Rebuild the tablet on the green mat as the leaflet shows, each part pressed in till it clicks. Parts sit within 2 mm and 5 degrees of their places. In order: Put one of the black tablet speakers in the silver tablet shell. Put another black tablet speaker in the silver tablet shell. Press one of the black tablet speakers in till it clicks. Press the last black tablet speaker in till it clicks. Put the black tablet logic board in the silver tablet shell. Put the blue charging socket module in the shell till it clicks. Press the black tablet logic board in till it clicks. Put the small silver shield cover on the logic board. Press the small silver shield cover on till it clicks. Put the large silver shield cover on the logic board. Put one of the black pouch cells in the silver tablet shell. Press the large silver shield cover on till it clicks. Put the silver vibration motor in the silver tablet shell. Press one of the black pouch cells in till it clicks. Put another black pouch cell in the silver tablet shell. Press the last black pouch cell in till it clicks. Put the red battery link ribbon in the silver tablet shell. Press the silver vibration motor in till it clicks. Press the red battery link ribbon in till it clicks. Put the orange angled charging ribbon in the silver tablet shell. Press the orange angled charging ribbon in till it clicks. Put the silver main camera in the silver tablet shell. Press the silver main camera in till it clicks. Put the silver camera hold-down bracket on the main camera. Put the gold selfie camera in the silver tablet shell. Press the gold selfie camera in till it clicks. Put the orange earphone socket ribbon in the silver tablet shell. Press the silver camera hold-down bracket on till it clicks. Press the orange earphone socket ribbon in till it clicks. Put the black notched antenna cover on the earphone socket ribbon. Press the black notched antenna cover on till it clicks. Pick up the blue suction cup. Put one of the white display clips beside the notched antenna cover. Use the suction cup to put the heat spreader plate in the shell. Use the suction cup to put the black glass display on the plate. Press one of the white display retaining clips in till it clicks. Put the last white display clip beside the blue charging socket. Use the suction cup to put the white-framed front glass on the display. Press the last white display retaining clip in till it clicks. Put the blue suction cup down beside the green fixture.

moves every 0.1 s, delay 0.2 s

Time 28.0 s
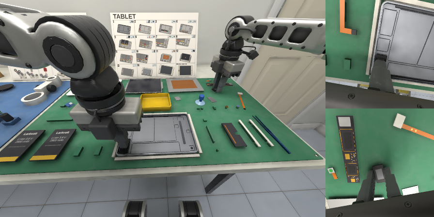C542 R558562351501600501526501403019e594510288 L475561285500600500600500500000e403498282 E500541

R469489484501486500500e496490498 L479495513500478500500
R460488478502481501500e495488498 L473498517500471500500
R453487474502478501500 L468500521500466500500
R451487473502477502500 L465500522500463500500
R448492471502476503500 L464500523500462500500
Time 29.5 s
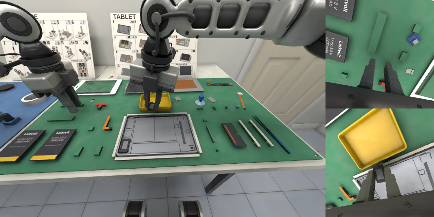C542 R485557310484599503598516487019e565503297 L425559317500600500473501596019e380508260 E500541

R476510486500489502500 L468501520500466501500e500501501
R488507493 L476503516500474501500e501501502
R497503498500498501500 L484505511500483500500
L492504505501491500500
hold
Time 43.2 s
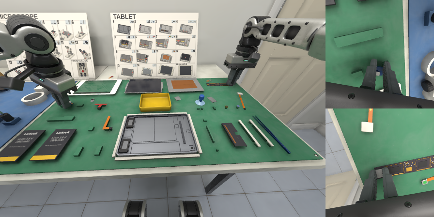C542 R581564366500600500400500498012e586511294 L411561322471595506411470535014e381512264 E500541

L535504481496499481500
L531508483497499483500e495505493
L521510488498500488500
L511510494499500494500
L504511498
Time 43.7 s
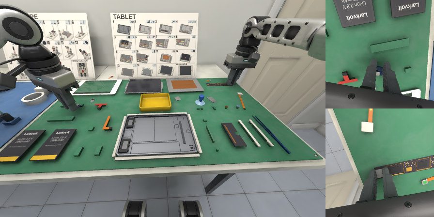C542 R581564366500600500400500498012e586511294 L426560314496600501406496535013e379513261 E500541

L501509500499500499500
L500507500
hold
hold
L500502500500500500505
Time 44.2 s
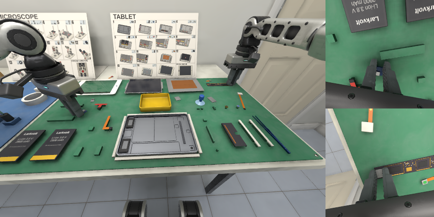C542 R581565366500600500400500497012e586511294 L428565313501600500406501535014e378515261 E500541

hold
hold
hold
L499499500
L499495500
L500491501
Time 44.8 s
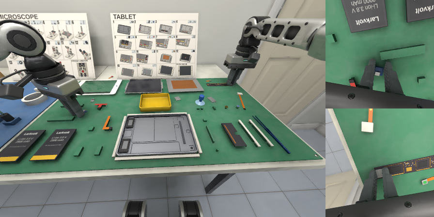C542 R581564366500600500400500497012e586511294 L428565313501600500406501535019e378515261 E500541

L501488501
L500490500
hold
hold
hold
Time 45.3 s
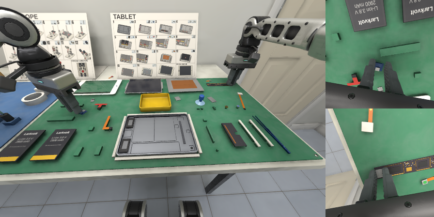C542 R581564366500600500400500497012e586511294 L428560313501600500406501535019e378514261 E500541

L503502507500500501500
L505504511500501501500
L504508509
L501510503
L500509500
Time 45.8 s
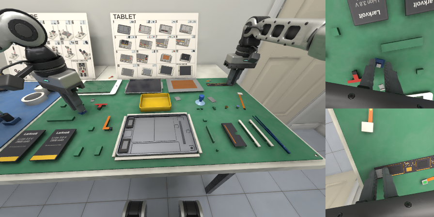C542 R581565366500600500400500497012e586511294 L429562316500600500407500536019e380514264 E500541

L500507500
hold
hold
L500501500
L500502500500500500493
hold
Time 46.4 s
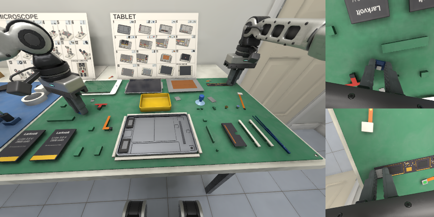C542 R581565366500600500400500497012e586511294 L429565316500600500407500536019e380515264 E500541

hold
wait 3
L500494500
L501487500500499500500e502492499
L505486498501495500500
L510491496500489500500
